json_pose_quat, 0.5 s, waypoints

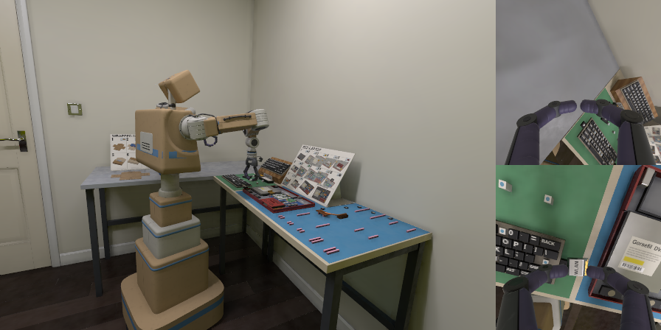R 415 -223 48, 2 0 -100, -3 -100 0, 24, tips 0 -22 130, 0 18 130. L 493 313 209, 62 -17 -77, 51 -66 55, 4, tips 0 11 130, 0 -10 131. Base. Camera -486 -1211 400, 65 74 -19, 75 -65 4
{"right": {"position": [0.415, -0.223, 0.048], "rotation": [0.001, 1.000, -0.014, 0.009], "gripper": 0.024, "thumb": [0.000, -0.022, 0.130], "index": [0.000, 0.018, 0.130]}, "left": {"position": [0.493, 0.313, 0.209], "rotation": [0.208, 0.870, 0.357, 0.269], "gripper": 0.004, "thumb": [0.000, 0.011, 0.130], "index": [0.000, -0.010, 0.131]}, "base": [0.000, 0.000, 0.000]}

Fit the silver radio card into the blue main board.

{"right": {"position": [0.389, -0.247, 0.047], "rotation": [0.000, 1.000, -0.001, 0.004], "gripper": 0.009, "thumb": [0.000, -0.019, 0.129], "index": [0.000, 0.014, 0.128]}, "left": {"position": [0.494, 0.313, 0.209], "index": [0.000, -0.011, 0.131]}, "base": [0.000, 0.001, 0.000]}
